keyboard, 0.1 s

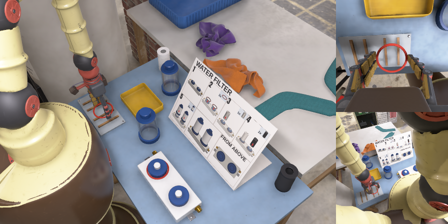R -341 1054 851, 0 100 0, 56 0 -83, 84. Camera 1134, -5 79 61, 100 6 0

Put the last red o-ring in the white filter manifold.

> d2 r3 s2 x4
